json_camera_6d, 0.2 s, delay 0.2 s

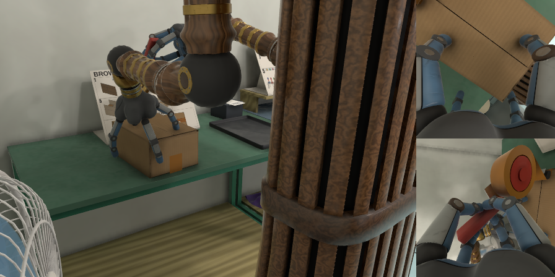R -196 -263 1197, -86 48 -18, 51 82 -27, 17, tips 0 -18 175, 16 -14 174, 3 19 175, -17 13 173. L -197 1 1154, 10 73 67, 87 -40 30, 190, tips 0 104 179, 105 0 179, 0 -105 179, -105 0 179. Base. Camera 1296, 1 -94 -33
{"right": {"position": [-0.196, -0.263, 1.197], "rotation": [-0.016, 0.323, 0.946, 0.508, 0.818, -0.271], "gripper": 0.017, "thumb": [0.000, -0.018, 0.175], "index": [0.016, -0.014, 0.174], "middle": [0.003, 0.019, 0.175], "ring": [-0.017, 0.013, 0.173]}, "left": {"position": [-0.197, 0.001, 1.154], "rotation": [-0.489, -0.552, 0.676, 0.866, -0.399, 0.301], "gripper": 0.190, "thumb": [0.000, 0.104, 0.179], "index": [0.105, 0.000, 0.179], "middle": [0.000, -0.105, 0.179], "ring": [-0.105, 0.000, 0.179]}, "base": [0.000, 0.000, 0.000]}

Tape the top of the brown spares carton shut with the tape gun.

{"right": {"position": [-0.193, -0.259, 1.193], "rotation": [-0.012, 0.339, 0.941, 0.517, 0.807, -0.285], "gripper": 0.003, "thumb": [0.002, 0.002, 0.162], "index": [-0.009, 0.016, 0.156], "middle": [-0.001, -0.006, 0.159], "ring": [0.002, -0.017, 0.160]}, "left": {"position": [-0.197, 0.004, 1.152], "rotation": [-0.484, -0.493, 0.723, 0.860, -0.418, 0.292], "gripper": 0.185, "thumb": [0.000, 0.099, 0.181], "index": [0.095, -0.004, 0.182], "middle": [0.000, -0.104, 0.179], "ring": [-0.105, 0.000, 0.178]}, "base": [0.000, 0.000, 0.000]}
